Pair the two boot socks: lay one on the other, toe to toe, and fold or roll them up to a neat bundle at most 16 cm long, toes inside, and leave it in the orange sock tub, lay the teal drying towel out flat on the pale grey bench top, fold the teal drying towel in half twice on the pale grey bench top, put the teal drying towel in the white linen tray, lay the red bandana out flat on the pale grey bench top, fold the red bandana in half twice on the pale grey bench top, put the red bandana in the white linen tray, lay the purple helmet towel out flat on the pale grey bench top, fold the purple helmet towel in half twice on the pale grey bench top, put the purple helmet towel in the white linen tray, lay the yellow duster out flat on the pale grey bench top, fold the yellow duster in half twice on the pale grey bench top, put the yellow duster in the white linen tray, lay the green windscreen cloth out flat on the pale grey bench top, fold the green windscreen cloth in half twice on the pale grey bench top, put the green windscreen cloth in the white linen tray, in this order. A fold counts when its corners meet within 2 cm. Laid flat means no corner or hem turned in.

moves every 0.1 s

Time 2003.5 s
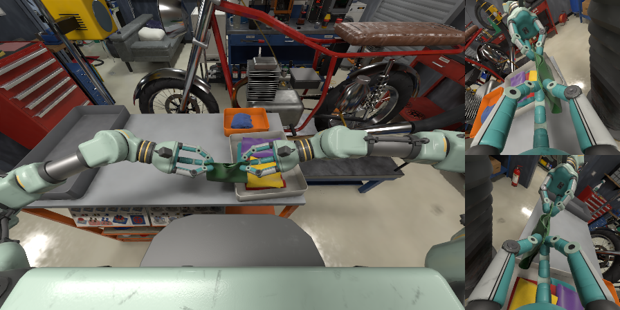C552 R507597315407537499499500600001t500490648i505507647m496507647e625558289 L479597315593538501501501400002t500509648i505493647m497492646e366581276 E500552

hold
hold
hold
hold
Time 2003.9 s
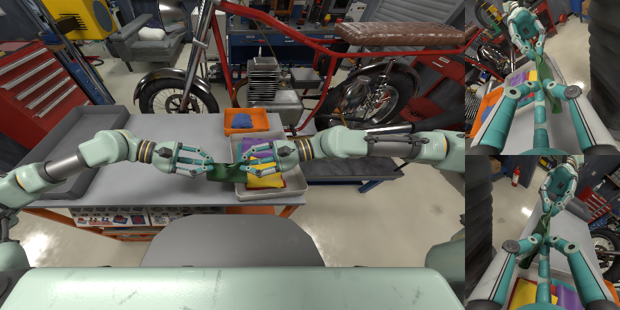C552 R507597315407537499499500600001t500490648i505507647m496507647e624558289 L479597315593538501501501400002t500509648i505493647m497492646e366581276 E500552

hold
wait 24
R506499499 L506499499
R512499500 L513498500
R521500502 L523498500
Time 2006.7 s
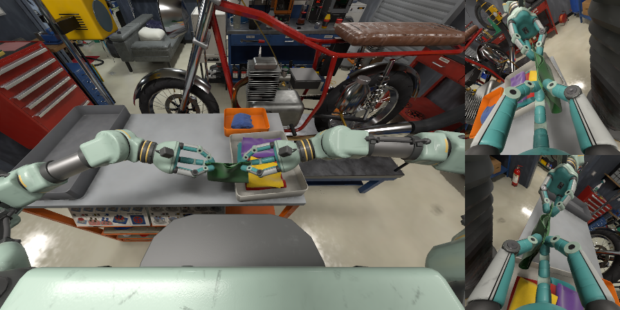C552 R508597315407537499499500600001t500490648i505507647m496507647e626559288 L481597316593538501501501400002t500509648i505493647m497492646e367581277 E500552

R527500503 L529498501
R531500504 L532498502
R532499504 L532499503
R532498503 L532499503
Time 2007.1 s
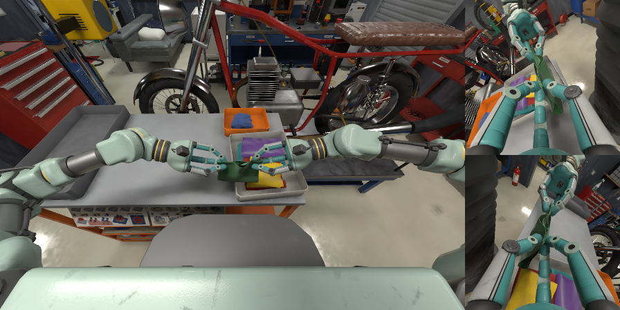C552 R516597316407537499499500600001t500490648i505507647m496507647e630561280 L489597316593538501501500400002t500509648i505493647m497492646e373584285 E500552

R532498503 L532499503
R532498503 L532498503
R533498503 L533498503
R533500503500501500500 L533500504500498500500
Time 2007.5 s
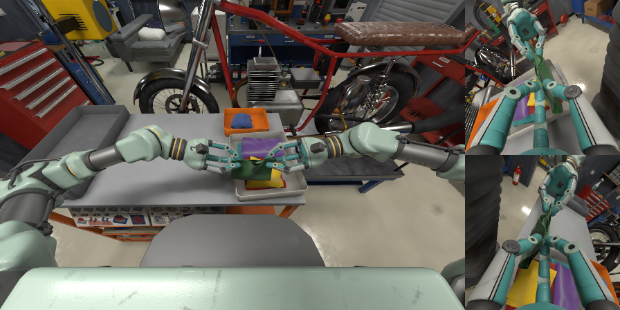C552 R528597318407537499499500600001t500490648i505507647m496507647e634561272 L501597318593538501501500400002t500509648i505493647m497492646e381586293 E500552

R533503503500503500500 L533504503500497500500
R531508503500504500500 L531508503500496500500
R530512503500504500500 L529512503500495499500
R526517503500504500500 L526517502500495500500
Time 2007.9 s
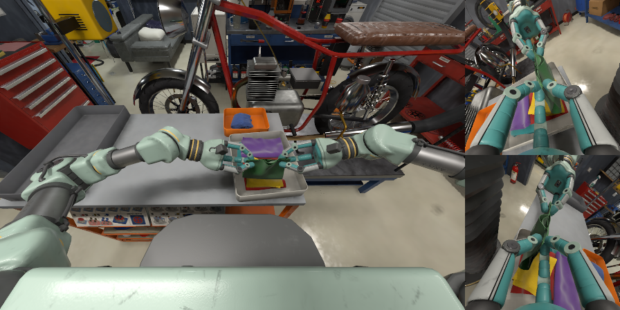C552 R538599319407537503503500600001t500490648i505507647m496507647e637561265 L511600319592538504504500400002t500509648i505493647m497492646e390591299 E500552

R522521503500505500500 L523521502500494500500
R515525502499508499500 L515525501499492500500
R509528500497510499500 L508529500497490500500
R503531500495512499500 L502531501496487500500
